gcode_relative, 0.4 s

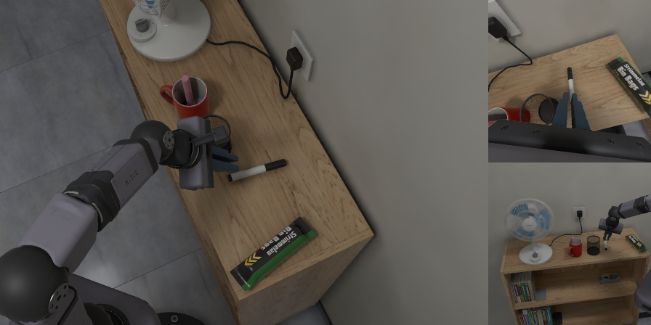R 470 -121 1172, 35 -35 -87, -90 -39 -21, 9. Camera 80 -293 2202, 36 13 -92, 33 -94 0

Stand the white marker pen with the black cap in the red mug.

G91 G1 X-6.8 Y3.7 Z-19.0 A-4.1 B4.2 C9.5 S38.0
